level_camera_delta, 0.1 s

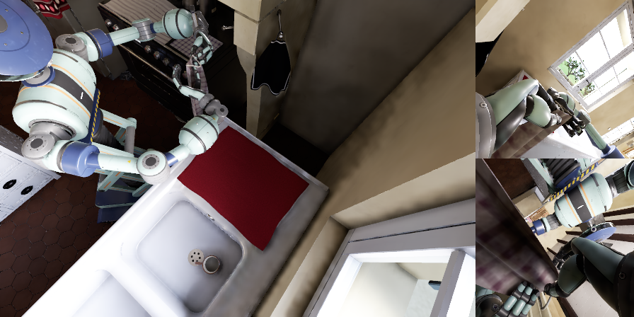R -176 669 686, -15 -38 91, -99 0 -16, 39, tips 15 20 125, 21 74 126, 4 74 125, -12 75 122. L -151 664 744, -51 9 -86, -86 0 51, 0, tips 15 -40 125, 21 -52 126, 1 -51 127, -13 -48 122. Camera 1842, 4 91 41, 100 -4 0

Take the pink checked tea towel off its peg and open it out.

R500500500500500500490t500505500i500494500m500495500r500494500 L500500500t505467484i498522490m504512494r500500500
